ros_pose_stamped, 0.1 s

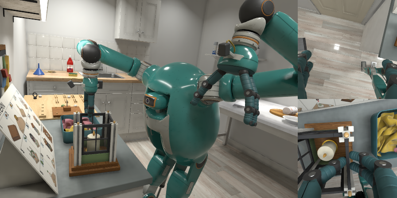R 444 -44 186, -3 -4 -100, -27 -96 5, 3, tips 0 -10 146, 12 11 147, -12 11 146. L 325 453 338, 30 0 -95, 0 -100 0, 126, tips 0 75 145, 12 -74 147, -12 -74 147. Base. Camera 738 708 451, -60 -77 -23, -80 59 10
right_pose: {position: {x: 0.4438, y: -0.0444, z: 0.1861}, orientation: {x: 0.990, y: -0.136, z: -0.011, w: 0.022}}
right_gripper: {position: 0.0032}
right_thumb: {thumb_x: 0.0000, thumb_y: -0.0097, thumb_z: 0.1456}
right_index: {index_x: 0.0115, index_y: 0.0106, index_z: 0.1466}
right_middle: {middle_x: -0.0115, middle_y: 0.0107, middle_z: 0.1465}
left_pose: {position: {x: 0.3249, y: 0.4528, z: 0.3384}, orientation: {x: 0.989, y: 0.000, z: 0.150, w: 0.001}}
left_gripper: {position: 0.1261}
left_thumb: {thumb_x: 0.0000, thumb_y: 0.0751, thumb_z: 0.1454}
left_index: {index_x: 0.0115, index_y: -0.0741, index_z: 0.1465}
left_middle: {middle_x: -0.0115, middle_y: -0.0741, middle_z: 0.1465}
base: {forward: 0.0000, left: 0.0000, turn_left: 0.000}

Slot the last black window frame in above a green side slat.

right_pose: {position: {x: 0.4437, y: -0.0458, z: 0.1951}, orientation: {x: 0.990, y: -0.136, z: -0.011, w: 0.022}}
right_gripper: {position: 0.0084}
right_thumb: {thumb_x: 0.0000, thumb_y: -0.0119, thumb_z: 0.1453}
right_index: {index_x: 0.0115, index_y: 0.0136, index_z: 0.1456}
right_middle: {middle_x: -0.0115, middle_y: 0.0137, middle_z: 0.1455}
left_pose: {position: {x: 0.3249, y: 0.4527, z: 0.3384}, orientation: {x: 0.989, y: 0.000, z: 0.150, w: 0.001}}
base: {forward: 0.0000, left: -0.0002, turn_left: 0.000}
